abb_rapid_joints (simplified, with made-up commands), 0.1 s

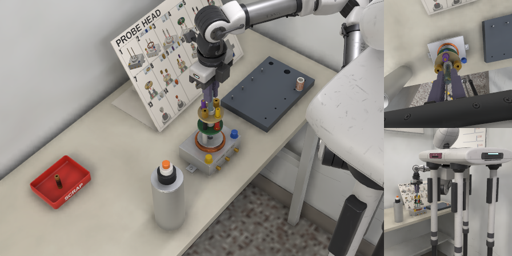R joints 61 110 -76 126 -66 89 61, 601 42 224, 0 0 -100, 11 -99 0, 13. Torso joints 687. Base. Camera -97 766 1258, 48 -45 -76, -70 -72 -1
MoveAbsJ [61.3,110.1,-75.9,126.0,-65.7,88.9,60.8], v10, fine, tool0;
g_MoveTo 12.8;
Set_torso [686.7];
Set_base [0.0,0.0,0.0];

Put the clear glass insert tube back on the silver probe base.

MoveAbsJ [61.1,109.9,-76.9,126.2,-66.5,88.5,60.9], v40, fine, tool0;
g_MoveTo 9.5;
Set_base [0.1,0.0,0.0];
